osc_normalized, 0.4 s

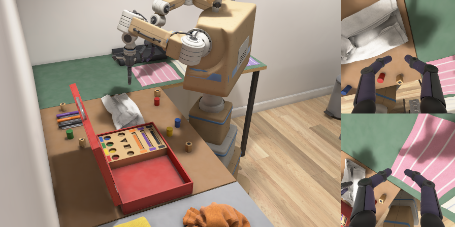R 461 -150 125, 26 20 -95, -27 -92 -27, 28, tips 0 -23 146, 0 22 147. L 431 79 106, 5 5 -100, 52 -86 -2, 29, tips 0 23 146, 0 -22 147. Base. Camera -379 1383 905, 34 -76 -55, -91 -41 1

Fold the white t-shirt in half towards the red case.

[-0.021, 0.198, -0.030, 0.006, -0.083, 0.255, 0.55, 0.000, 0.000, 0.000, 0.000, 0.000, 0.000, 0.105, 0.094, -0.017, 0.034, -0.039, 0.080, 0.55, 0.000, 0.000, 0.000, 0.000, 0.000, 0.000, 0.000, 0.000, 0.000]
